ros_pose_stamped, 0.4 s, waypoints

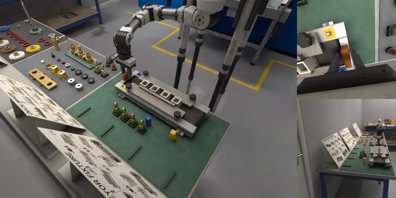R 580 -254 84, 0 0 -100, -2 -100 0, 36. Base. Camera 1120 324 715, -54 -42 -73, -61 79 0
pose: {position: {x: 0.5803, y: -0.2545, z: 0.0837}, orientation: {x: 1.000, y: -0.010, z: 0.002, w: 0.000}}
gripper: {position: 0.0363}
base: {forward: 0.0000, left: 0.0000, turn_left: 0.000}

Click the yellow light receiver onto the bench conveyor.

pose: {position: {x: 0.5804, y: -0.2540, z: 0.1068}, orientation: {x: 1.000, y: -0.010, z: 0.002, w: 0.000}}
gripper: {position: 0.0403}
base: {forward: -0.0001, left: -0.0001, turn_left: 0.000}
